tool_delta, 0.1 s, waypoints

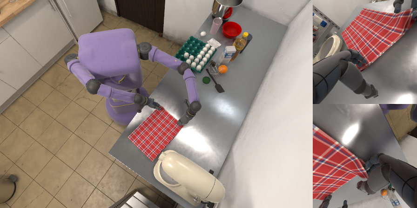R 37 1216 469, 89 25 -37, 4 78 62, 24, tips 17 20 106, 26 60 106, 7 60 106. L 217 1220 380, 18 97 17, 67 -25 70, 72, tips 17 3 105, 26 -84 107, 7 -84 107. Camera 2161, 1 92 38, 100 -1 0

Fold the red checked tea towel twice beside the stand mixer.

R498502495500500501499t500500499i500501500m500500500 L501500500500500500499t500500500m500500500
